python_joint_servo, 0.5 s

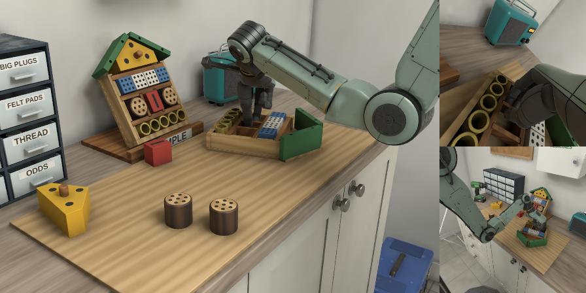R joints -2 13 98 -36 -94 62, 612 -91 53, 2 -2 -100, 39 -92 3, 5, tips 19 44 149, 31 67 150, 9 67 150, -13 52 68. Torso joints 776. Base. Camera -59 805 469, 60 -69 -40, -76 -65 0
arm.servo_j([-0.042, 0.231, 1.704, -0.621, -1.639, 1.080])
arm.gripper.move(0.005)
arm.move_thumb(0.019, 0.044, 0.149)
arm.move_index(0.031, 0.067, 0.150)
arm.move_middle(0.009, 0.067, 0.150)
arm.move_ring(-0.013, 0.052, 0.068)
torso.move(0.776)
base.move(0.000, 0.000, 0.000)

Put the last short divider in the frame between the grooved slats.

arm.servo_j([-0.042, 0.230, 1.702, -0.621, -1.637, 1.082])
arm.gripper.move(0.015)
arm.move_thumb(0.019, 0.038, 0.148)
arm.move_index(0.031, 0.074, 0.150)
arm.move_middle(0.009, 0.074, 0.150)
arm.move_ring(-0.013, 0.051, 0.070)
